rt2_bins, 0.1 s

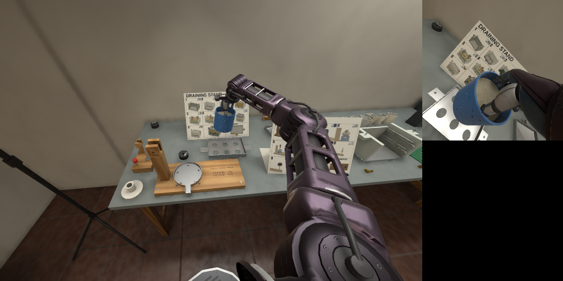R 623 -415 261, 0 1 -100, 94 -35 0, 70, tips 18 8 107, 18 92 103, 2 89 107, -12 87 103, -15 27 58. Base. Head -30 42. Camera 125 -45 636, 64 -37 -67, -50 -87 0

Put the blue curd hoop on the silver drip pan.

0 128 128 128 128 128 128 0 128 128 128 128 128 128 128 128 128 128 128 128 128 128 128 137 149 126 128 128
